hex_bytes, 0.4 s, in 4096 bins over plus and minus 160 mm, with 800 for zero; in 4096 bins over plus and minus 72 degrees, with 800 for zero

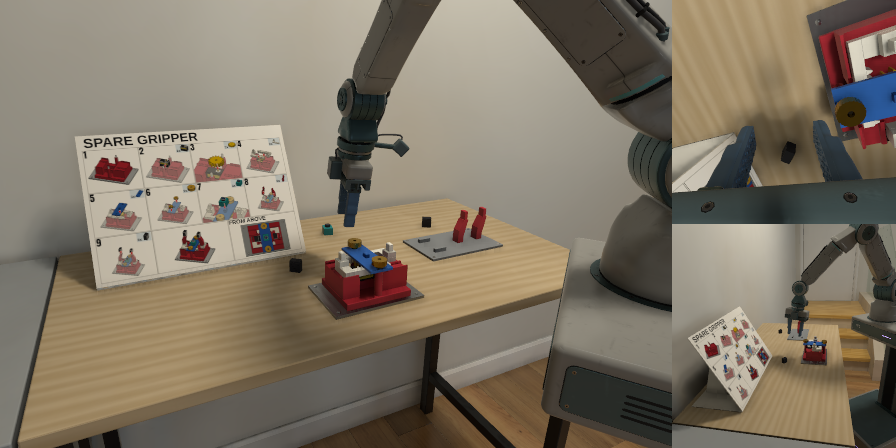R 22 293 854, -11 99 9, 19 11 -98, 49. Base. Camera 415, 0 34 94, 100 -1 0

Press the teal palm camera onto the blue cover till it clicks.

82848F8C592E7B04E38E6800800800
